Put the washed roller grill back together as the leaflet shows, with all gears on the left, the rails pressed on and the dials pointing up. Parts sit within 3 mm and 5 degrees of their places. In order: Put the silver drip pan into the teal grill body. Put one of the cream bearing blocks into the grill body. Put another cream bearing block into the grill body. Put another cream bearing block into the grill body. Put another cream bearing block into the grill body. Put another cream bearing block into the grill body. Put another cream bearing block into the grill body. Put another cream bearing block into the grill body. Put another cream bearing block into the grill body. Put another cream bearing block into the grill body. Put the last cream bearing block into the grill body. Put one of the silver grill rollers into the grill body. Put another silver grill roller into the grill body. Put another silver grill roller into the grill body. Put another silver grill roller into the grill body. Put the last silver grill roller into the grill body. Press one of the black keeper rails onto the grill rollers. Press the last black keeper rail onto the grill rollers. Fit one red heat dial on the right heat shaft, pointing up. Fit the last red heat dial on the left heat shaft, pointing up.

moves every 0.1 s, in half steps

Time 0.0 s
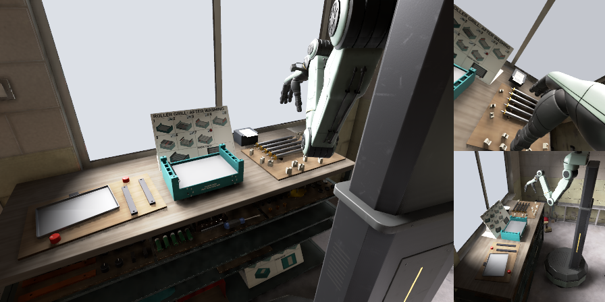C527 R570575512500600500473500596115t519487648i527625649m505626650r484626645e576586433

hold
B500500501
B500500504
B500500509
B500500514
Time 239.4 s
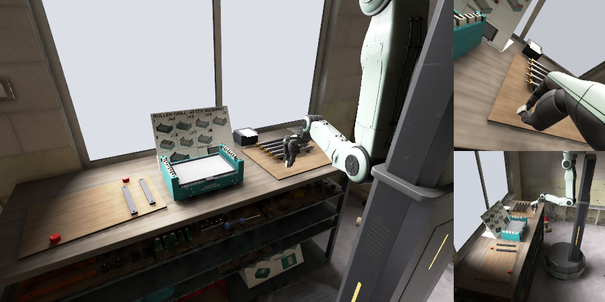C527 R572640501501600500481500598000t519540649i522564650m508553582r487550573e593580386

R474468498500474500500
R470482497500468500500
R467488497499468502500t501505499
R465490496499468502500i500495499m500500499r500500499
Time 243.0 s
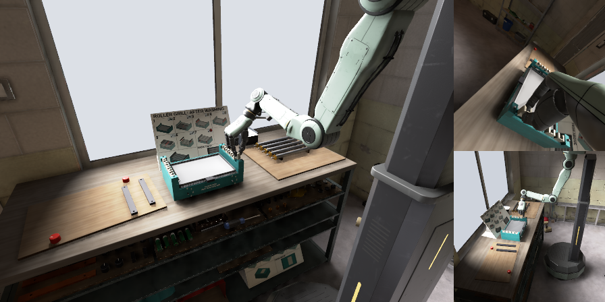C527 R508625489501600500408501462000t518540649i522563650m508553581r487550572e575576432

R500500500
hold
hold
R501500498500504503500
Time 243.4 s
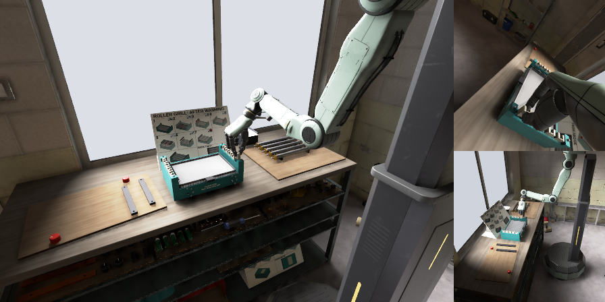C527 R508625489500600500407500462000t518540649i522563650m508553581r487550572e575576432

R501500498499506504500
R504500498500510507500
R504502498501514508500
R505504496501514508500
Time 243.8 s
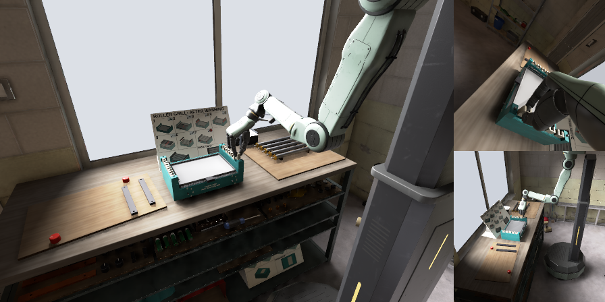C527 R509625489495600501405495470000t518540649i522563650m508553581r487550572e578578428

R502502497500512510500
R501504498498512509500
R502506501499510504500
R501506498500504503500
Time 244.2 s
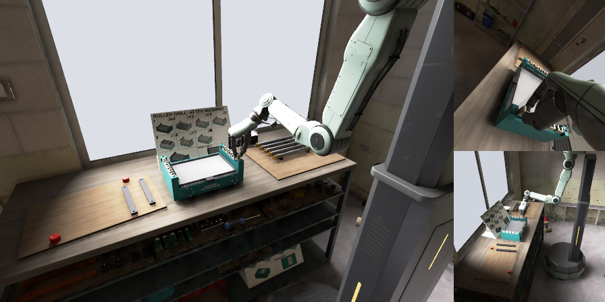C527 R509626489490599500403490478000t518540649i522563650m508553581r487550572e580579425

R501504498
R500502500
R500502500
hold
hold
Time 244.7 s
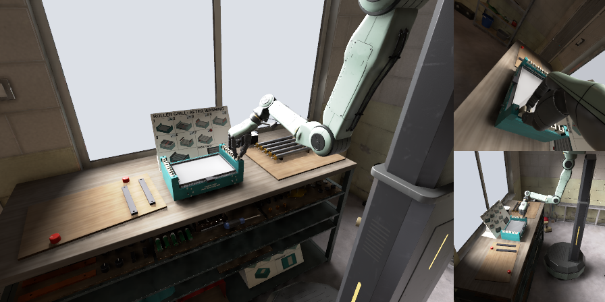C527 R509627489489599501403490478000t518540649i522563650m508553581r487550572e581579424

R500502500502500501500
R503504500503500502500
R503508500
R500510500
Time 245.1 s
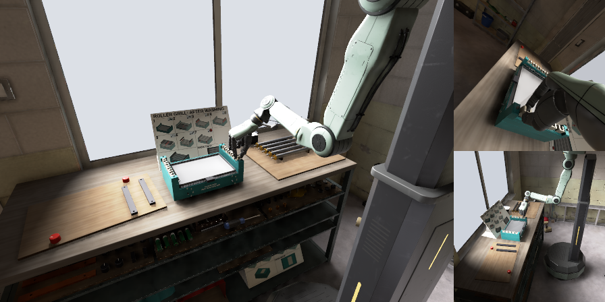C527 R509628489488599502403489478000t518540649i522563650m508553581r487550572e581579423

R500512500
R500512500
R500510500
R501506498
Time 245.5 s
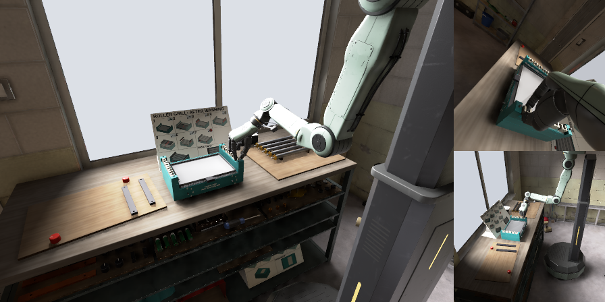C527 R509630489488599502403489477000t518540649i522563650m508553581r487550572e581579423

hold
R502500501
hold
R500500500
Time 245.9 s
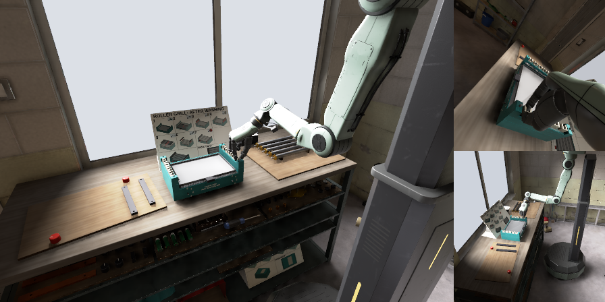C527 R509630489488599502403489477000t518540648i522563650m508553581r487550572e581579423

Ri501497499m500500501r500500501
Rt502501500i500502500m500499503r500500502
Rt501495500i498511500m500499506r500499505
Rt501491500i497518500m500500507r500499506
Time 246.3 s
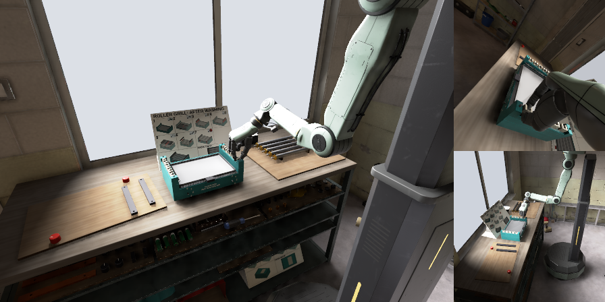C527 R509630489488599502403489477003t519538648i522568650m508552586r487549576e581579423

Ri498517500r500499505
Ri499511500
Ri500503500
hold
Ri500499500
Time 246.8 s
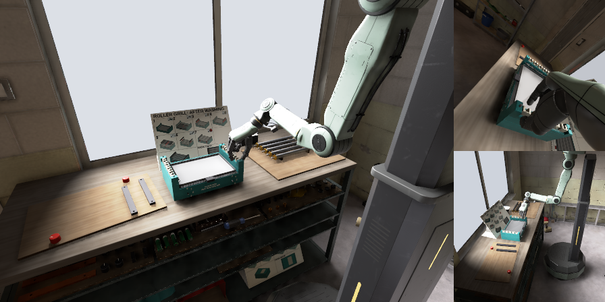C527 R509630489488599502403489477017t519531648i520582650m508553590r487548580e581579423

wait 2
R500494500
R500488500
R500480500
R503472500
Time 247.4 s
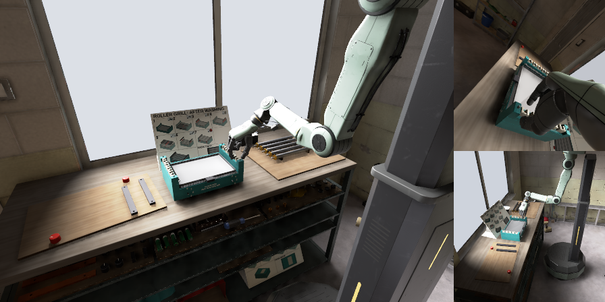C527 R509628489488599502403489478017t519531648i520582650m508553590r487548580e581579423

R511462509500506500500
R521454516500512500500
R522460514500514500500
R518472509498512499500
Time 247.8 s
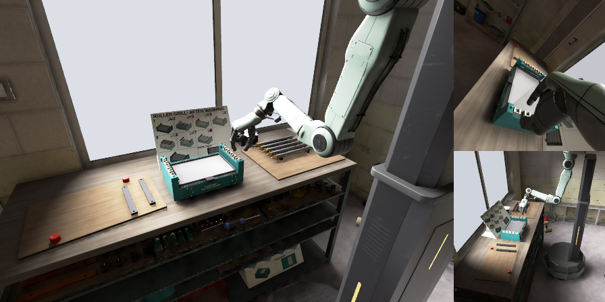C527 R513619491488599503402489485017t519531648i520582650m508553590r487548580e583580423

R511486506
hold
hold
hold
